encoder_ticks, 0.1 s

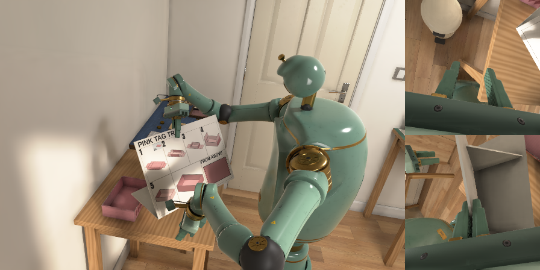R joints 72 20 -36 82 141 -138 59, 513 -85 321, -17 56 -81, 69 -52 -50, 3. L joints 76 69 -90 131 77 -73 91, 412 240 143, 34 -20 -92, 0 -98 21, 40. Torso joints 340. Base. Camera 291 999 910, 10 -88 -46, -98 -15 9
2862,2277,1643,2984,3651,477,2724,3,2917,2833,1019,3544,2923,1222,3084,40,340,0,0,2048

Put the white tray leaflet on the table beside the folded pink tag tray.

2905,2256,1586,2899,3708,460,2604,0,2917,2832,1018,3544,2925,1221,3084,40,341,0,0,2048
